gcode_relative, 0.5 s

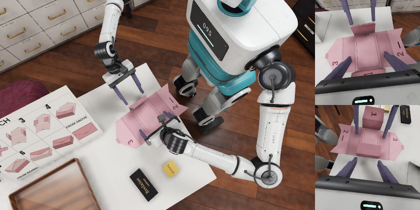R 452 -38 892, -8 49 -87, 99 16 0, 80. L 427 112 858, 9 -57 -81, -99 -16 0, 128. Base. Camera 482 313 1793, -11 -27 -95, -88 48 -3

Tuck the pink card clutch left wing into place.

T1 G91 G1 X-1.7 Y8.9 Z-1.2 A1.3 B0.1 C0.0 S128.0
T2 G91 G1 X-8.2 Y47.1 Z41.8 A-3.6 B-0.6 C0.5 S127.8
